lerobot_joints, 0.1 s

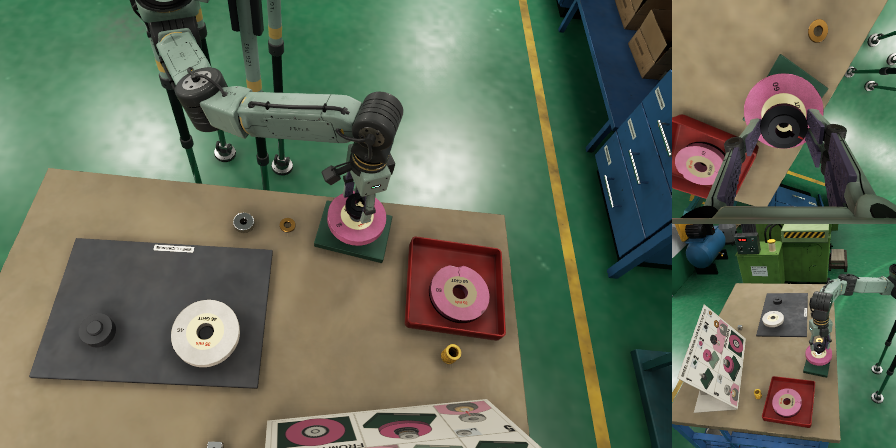R joints -30 106 -77 50 94 -110 -39, 580 533 132, 0 0 -100, -85 -53 0, 56. Torso joints 578. Camera 1104 543 951, -49 -5 -87, -22 97 7
{"j1.pos": -30.2, "j2.pos": 105.7, "j3.pos": -76.6, "j4.pos": 50.4, "j5.pos": 94.3, "j6.pos": -110.3, "j7.pos": -38.7, "grip.pos": 47, "t1.pos": 577.7}

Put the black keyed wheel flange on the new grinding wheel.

{"j1.pos": -29.8, "j2.pos": 105.5, "j3.pos": -76.5, "j4.pos": 51.0, "j5.pos": 94.2, "j6.pos": -110.1, "j7.pos": -38.6, "grip.pos": 39, "t1.pos": 577.7}
